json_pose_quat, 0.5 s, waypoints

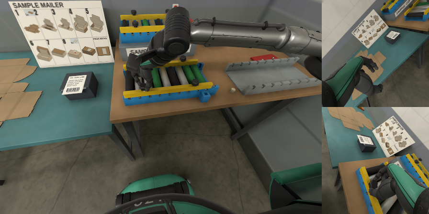R 460 -12 950, 0 0 -100, 77 64 0, 13, tips 16 26 124, 16 65 125, 7 45 62, -10 43 56, -22 42 51. L 274 559 1063, 1 0 -100, -98 19 -1, 46, tips 15 -16 124, 24 -78 126, 7 -77 125, -10 -40 66, -22 -39 59. Base. Head -10 45. Camera 152 -14 1243, 57 -12 -81, -17 -98 3
{"right": {"position": [0.460, -0.012, 0.950], "rotation": [0.001, 0.422, 0.907, -0.001], "gripper": 0.013, "thumb": [0.016, 0.026, 0.124], "index": [0.016, 0.065, 0.125], "middle": [0.007, 0.045, 0.062], "ring": [-0.010, 0.043, 0.056], "little": [-0.022, 0.042, 0.051]}, "left": {"position": [0.274, 0.559, 1.063], "rotation": [0.003, -0.635, 0.773, -0.004], "gripper": 0.046, "thumb": [0.015, -0.016, 0.124], "index": [0.024, -0.078, 0.126], "middle": [0.007, -0.077, 0.125], "ring": [-0.010, -0.040, 0.066], "little": [-0.022, -0.039, 0.059]}, "base": [0.000, 0.000, 0.000], "head": [-0.174, 0.784]}

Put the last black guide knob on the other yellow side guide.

{"right": {"position": [0.460, -0.012, 0.948], "gripper": 0.000, "thumb": [0.018, 0.044, 0.119], "index": [0.018, 0.047, 0.120], "little": [-0.021, 0.042, 0.051]}, "left": {"thumb": [0.015, -0.017, 0.124], "little": [-0.021, -0.039, 0.059]}, "head": [-0.177, 0.784]}
